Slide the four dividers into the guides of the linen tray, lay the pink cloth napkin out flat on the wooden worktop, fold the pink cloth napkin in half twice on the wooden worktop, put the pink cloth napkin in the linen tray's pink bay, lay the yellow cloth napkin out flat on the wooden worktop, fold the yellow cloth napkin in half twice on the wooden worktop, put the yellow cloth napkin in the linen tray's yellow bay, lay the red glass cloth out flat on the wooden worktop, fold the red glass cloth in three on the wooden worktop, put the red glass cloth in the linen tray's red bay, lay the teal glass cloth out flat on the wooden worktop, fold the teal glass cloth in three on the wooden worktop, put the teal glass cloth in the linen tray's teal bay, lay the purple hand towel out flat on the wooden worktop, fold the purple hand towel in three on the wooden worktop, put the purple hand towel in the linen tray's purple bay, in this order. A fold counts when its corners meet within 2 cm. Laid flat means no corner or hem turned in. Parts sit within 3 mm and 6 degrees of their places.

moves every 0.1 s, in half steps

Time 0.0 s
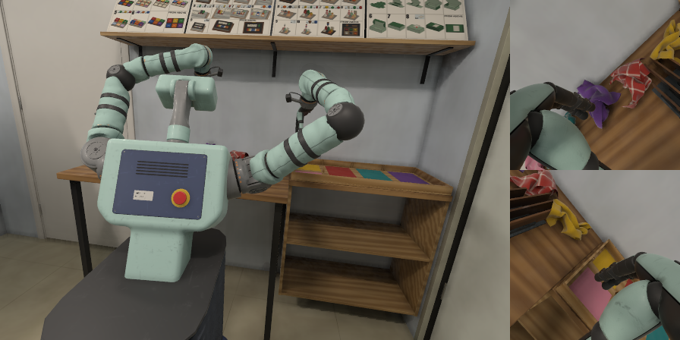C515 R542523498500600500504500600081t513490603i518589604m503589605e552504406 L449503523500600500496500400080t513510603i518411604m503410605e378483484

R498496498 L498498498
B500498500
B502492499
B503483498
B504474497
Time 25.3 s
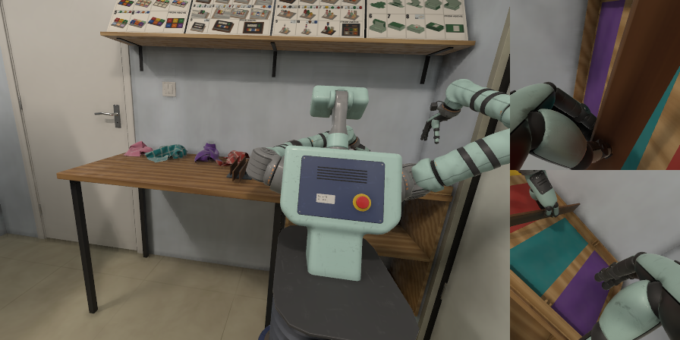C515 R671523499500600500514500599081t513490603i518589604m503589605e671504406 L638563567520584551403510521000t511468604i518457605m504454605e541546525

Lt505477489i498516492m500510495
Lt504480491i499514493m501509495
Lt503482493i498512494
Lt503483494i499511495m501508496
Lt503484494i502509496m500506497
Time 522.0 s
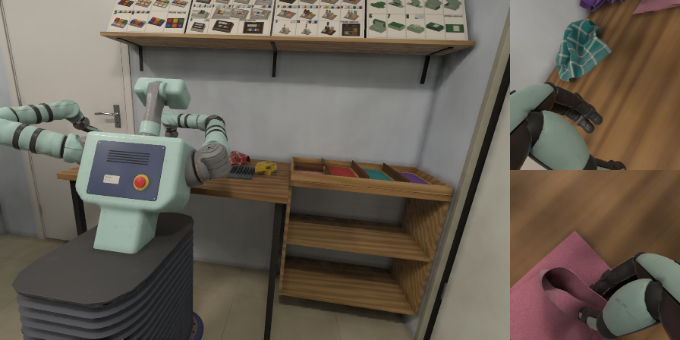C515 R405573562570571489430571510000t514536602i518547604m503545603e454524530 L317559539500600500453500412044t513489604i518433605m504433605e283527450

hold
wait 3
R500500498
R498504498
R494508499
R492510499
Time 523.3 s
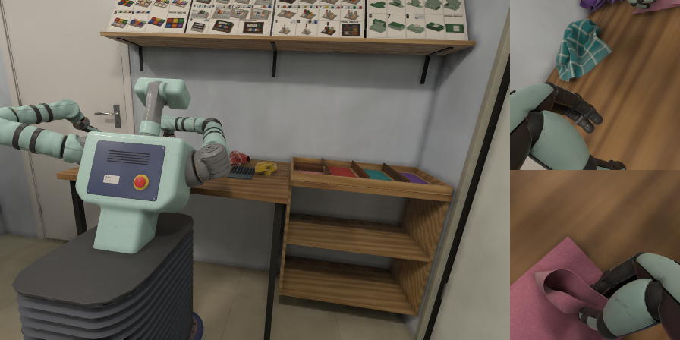C515 R401578563570571490430571510000t514536602i518547604m503545603e451527531 L317559539500600500453500412044t513489604i518433605m504433605e283527450

hold
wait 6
R500496496
hold
R498498496500502500500
hold
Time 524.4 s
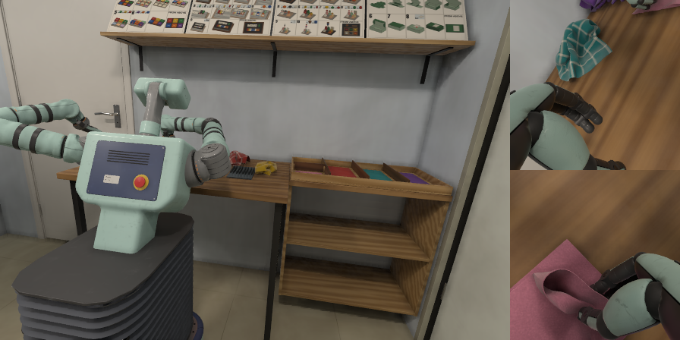C515 R401578562570571490430571510000t514536602i518547604m503545603e450527531 L317559539500600500453500412044t513489604i518433605m504433605e283527450

hold
R502496498
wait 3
R502496498498500502500i499492497
R502494498498500504500t500504499i499496499m500501501
R502492498501500508500t499493501i499504500m500507501
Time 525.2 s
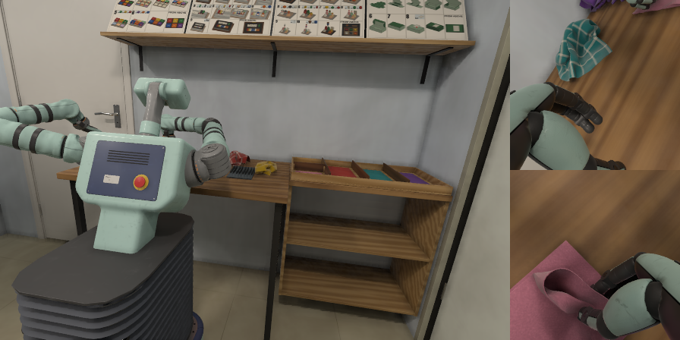C515 R400577562569572489429570510000t514536603i518547605m503546604e451527531 L317559539500600500453500412044t513489604i518433605m504433605e283527450

R502492498503500510500t499491502i500504501m500506502
R502494498501498510500t499484502i500510501m500510501
R502496498501500508500i500509501m500508501
R502496498500500504500m500506500
Rt500497500
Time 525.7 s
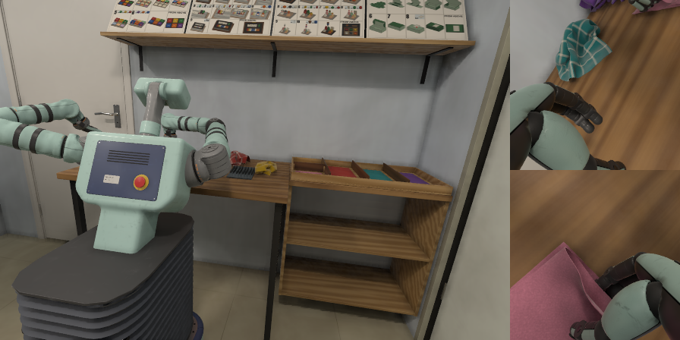C515 R400577563564576491424564510025t512520605i518558606m503558605e455528532 L317559539500600500453500412044t513489604i518433605m504433605e283527450

hold
hold
R502498498
hold
hold
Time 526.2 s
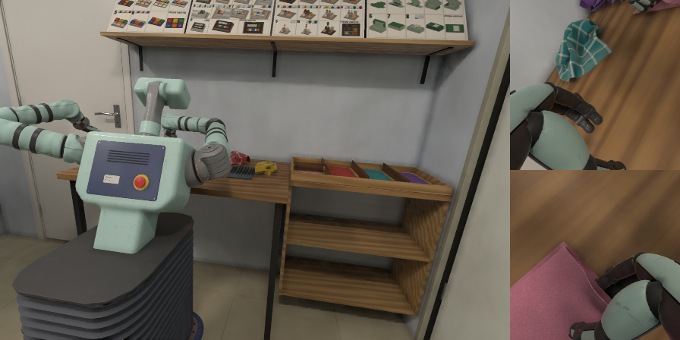C515 R400577563564576490424564510026t512520605i518559606m503558605e455528532 L317559539500600500453500412044t513489604i518433605m504433605e283527450

hold
hold
hold
hold
hold
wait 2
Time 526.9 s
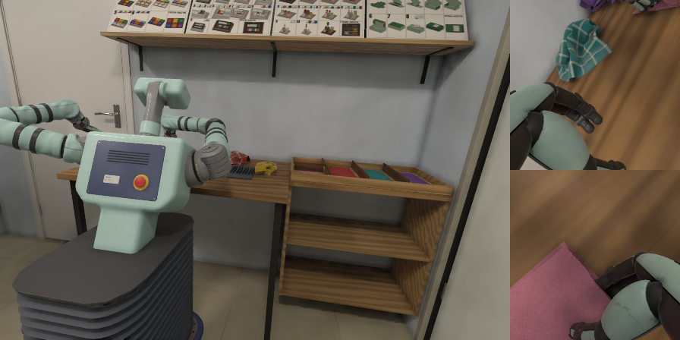C515 R400577563564576490424564510026t512520605i518559606m503558605e455528532 L317559539500600500453500412044t513489604i518433605m504433605e283527450

R496498498500500502500
R490500499501500506500
R486500500503500508500
R486498500503502510500
R484496500503502512500
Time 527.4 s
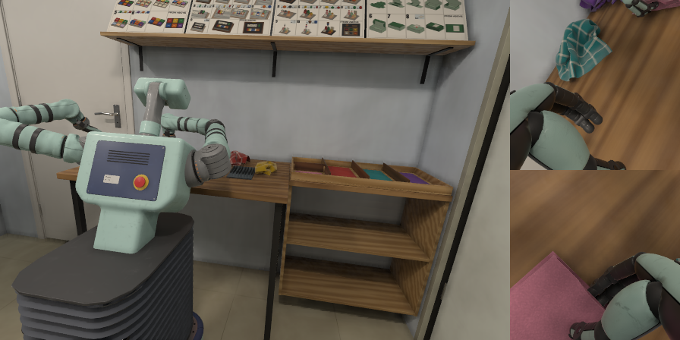C515 R397578563559580491421560512026t512520605i518559606m503558605e454529532 L317559539500600500453500412044t513489604i518433605m504433605e283527450

R482496500504500516500
R482492500502500518500
R486488502502500520500t500498500i500502500m500502500
R492478501503500524500
R498468498503500526500
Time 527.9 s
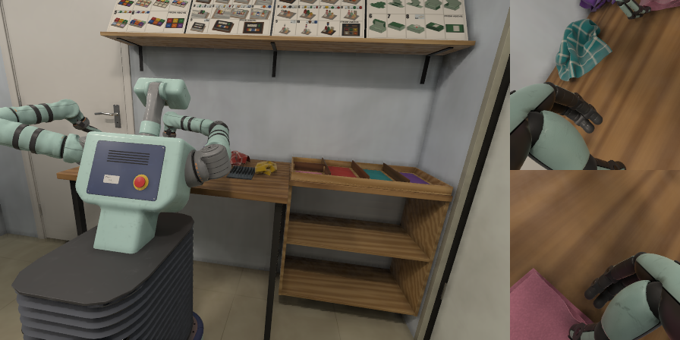C515 R392575564542590494411543513029t512519605i518560606m503560605e458531533 L317559539500600500453500412044t513489604i518433605m504433605e283527450

R508464497505500528500t500497500i500503500m500503500
R520462496505500528500t500498500i500502500m500502500
R534468494503500524500t500497500i500503500m500503500
R547478492502500520500i500501500
R557484491502500518500t500497500i500502500m500503500
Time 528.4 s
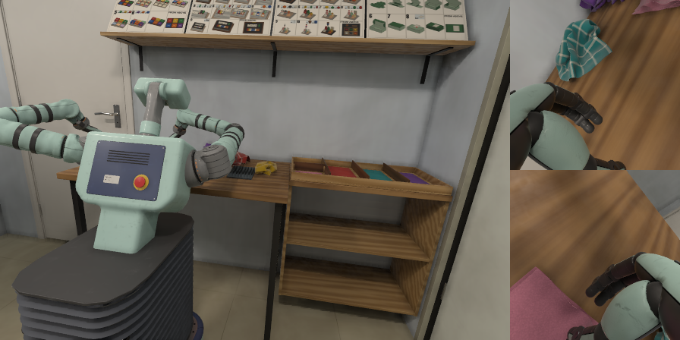C515 R398568563522597498404523515035t512516605i518563606m503563605e476532533 L317559539500600500453500412044t513489604i518433605m504433605e283527450

R565488488500500516500m500501500
R571490487500500516500t501497500i500503500m500502500e580516480
R571488487502500516500
R569488488502500514500t500498500i500502500m500502500
R565492488500500514500t500498500i500502500m500502500
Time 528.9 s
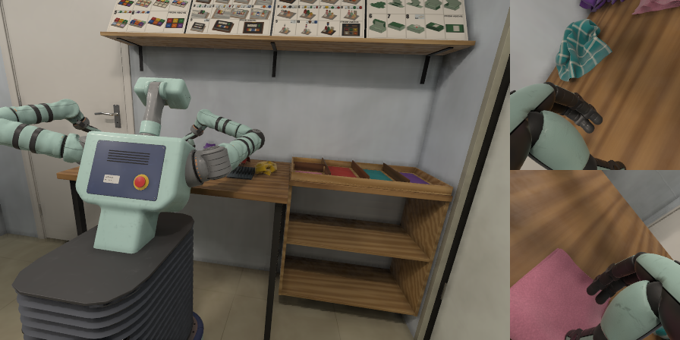C515 R417565560506600500401505515042t513512605i518566606m503566605e499537526 L317559539500600500453500412044t513489604i518433605m504433605e283527450

R557494489499500512500
R545494491499500508500
R526496495
hold
R502498498
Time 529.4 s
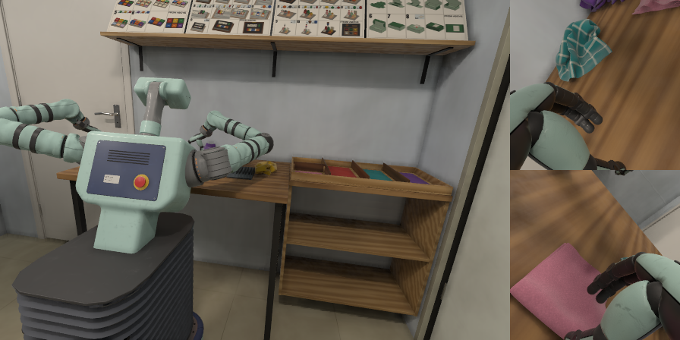C515 R425564559500600500401500515044t513511605i518568606m503567605e508540521 L317559539500600500453500412044t513489604i518433605m504433605e283527450

hold
hold
L504494502500502502500
L512490515502510504500e497482529
L522484532503520508500e496468549
L536482548505530509500e495460573
